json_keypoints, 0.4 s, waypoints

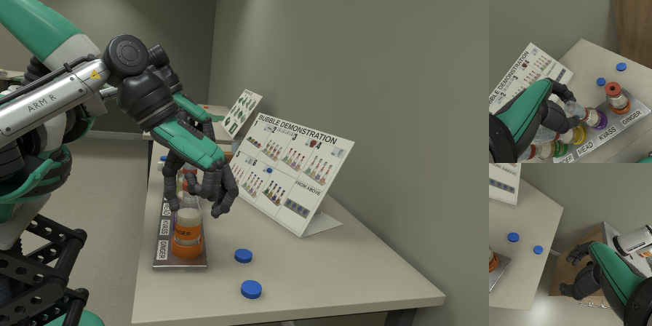R 441 -399 1019, 0 0 -100, 98 -21 0, 47, tips 15 15 124, 24 78 125, 6 78 125, -10 40 66, -21 39 59. L 458 -107 1018, -1 -4 -100, -98 17 0, 26, tips 15 -26 124, 24 -66 125, 7 -67 125, -10 -43 56, -22 -42 51. Base. Camera 385 -835 1231, 26 92 -30, 96 -24 12
{"right": {"points": [440.9, -399.0, 1138.8, 408.3, -392.0, 1018.7, 474.2, -405.8, 1018.9], "thumb": [14.8, 15.4, 124.1], "index": [24.3, 77.8, 125.3], "middle": [6.0, 77.9, 124.7], "ring": [-9.7, 40.3, 66.3], "little": [-21.0, 39.2, 59.4]}, "left": {"points": [458.6, -102.5, 1138.2, 434.9, -103.0, 1018.3, 480.3, -111.0, 1018.2], "thumb": [14.7, -25.6, 124.1], "index": [23.5, -66.3, 125.0], "middle": [6.7, -67.1, 124.6], "ring": [-10.2, -42.7, 55.6], "little": [-21.9, -41.5, 50.6]}, "base": [0.0, 0.0, 0.000]}

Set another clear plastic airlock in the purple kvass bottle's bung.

{"right": {"points": [441.3, -399.1, 1138.7, 408.4, -392.0, 1018.6, 474.7, -406.0, 1018.7], "thumb": [15.0, 14.7, 124.1], "index": [24.2, 78.6, 125.3], "middle": [5.9, 78.6, 124.7], "ring": [-9.8, 39.8, 65.9], "little": [-21.2, 39.3, 58.8]}, "left": {"points": [458.1, -102.1, 1136.9, 432.7, -102.0, 1017.1, 480.8, -110.6, 1016.9], "thumb": [14.7, -24.6, 124.2], "index": [23.1, -68.4, 125.3], "middle": [6.5, -69.0, 124.6], "ring": [-10.3, -43.0, 55.3], "little": [-21.2, -40.7, 51.4]}}
